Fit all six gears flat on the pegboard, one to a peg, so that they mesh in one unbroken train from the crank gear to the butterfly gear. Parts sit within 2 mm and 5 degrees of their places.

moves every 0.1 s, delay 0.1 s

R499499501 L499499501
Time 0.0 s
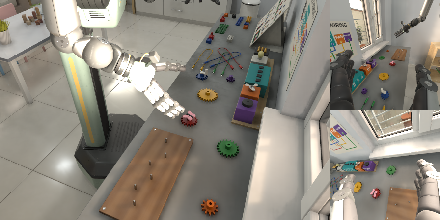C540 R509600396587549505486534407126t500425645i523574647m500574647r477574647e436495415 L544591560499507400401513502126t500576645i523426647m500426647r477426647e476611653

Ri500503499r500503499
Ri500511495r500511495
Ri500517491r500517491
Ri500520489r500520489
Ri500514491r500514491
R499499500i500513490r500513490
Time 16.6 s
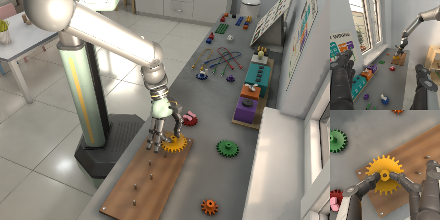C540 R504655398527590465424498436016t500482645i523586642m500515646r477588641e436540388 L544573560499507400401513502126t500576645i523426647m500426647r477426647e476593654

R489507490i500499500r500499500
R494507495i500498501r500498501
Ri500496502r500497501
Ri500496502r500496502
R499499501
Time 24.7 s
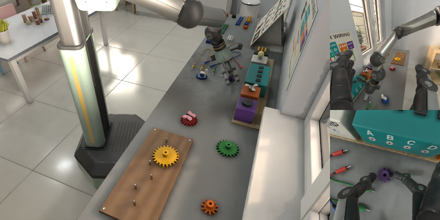C540 R582667519548587494491497400032t500474645i523601630m500524647r477603629e518572461 L544573561499507400401513502126t500576645i523426647m500426647r477426647e476593654

R499504499t500505500m500494500
Rt500505500m500494500
Rt500505500m500494500
Rt500505500m500494500
Rt500503499m500495498
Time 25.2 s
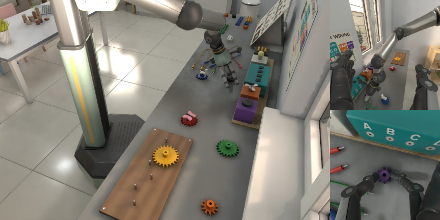C540 R582669519548587494491498400019t500480645i523602630m500516648r477603629e518573461 L544573560499507400401513502126t500576645i523426647m500426647r477426647e476593654

Rt500507497i500499501m500488495r500496504
Rt500512495i500495504m500481491r500494505
Rt500513495i500492506m500481491r500494505
R499497499t500513495i500493506m500480491r500494505
R499489499i500494505r500494505
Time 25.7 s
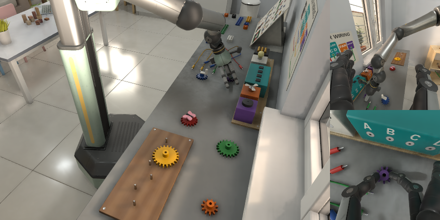C540 R582669519548587494491498400016t500481645i523596635m500514646r477597634e518573461 L544573560499507400401513502126t500576645i523426647m500426647r477426647e476593654

R498479498t500513495i500493504m500481492r500493505
R494469490500501500500r500493505
R488464480500504500500
R482468468500505500500i500501499r500495503
R477477459500505500500
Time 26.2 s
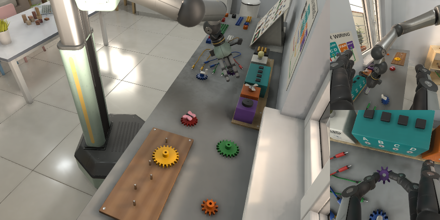C540 R578653511549587492487498401016t500481645i523584643m500514646r477589640e518566451 L544573561499507400401513502126t500576645i523426647m500426647r477426647e476593654

R474486453500506500500
R473492452500506501500r500497502
R472497451500506501500
R473499452500506500500
R472500452500506500500r500499500
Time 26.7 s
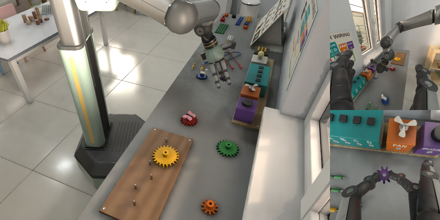C540 R565649488547587488478498403016t500481645i523584643m500514646r477585643e510563432 L544573560499507400401513502126t500576645i523426647m500426647r477426647e476593654

R472499452500505500500r500501499
R472500451500505501500
R473500453500506501500r500498501
R472500453500506500500
R473499453500505500500
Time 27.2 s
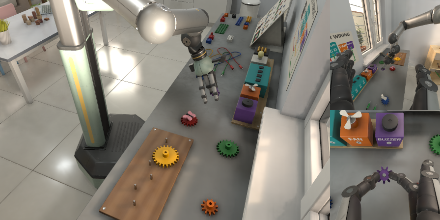C540 R548649459546587482467498406016t500481645i523584643m500514646r477583643e489560407 L544573560499507400401513502126t500576645i523426647m500426647r477426647e476593654

R472499453499505500500
R471500454500505500500
R470500454500506500500
R470499454500506500500
R469499455500505500500
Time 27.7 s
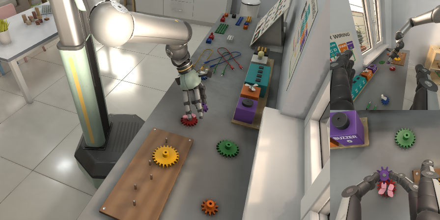C540 R532649433543587477457498410016t500481645i523584643m500514646r477582644e462553392 L544573560499507400401513502126t500576645i523426647m500426647r477426647e476593654

R469499456500505500500
R468499456500506500500
R467499458500505500500
R465500459500505500500
R463500460500505500500
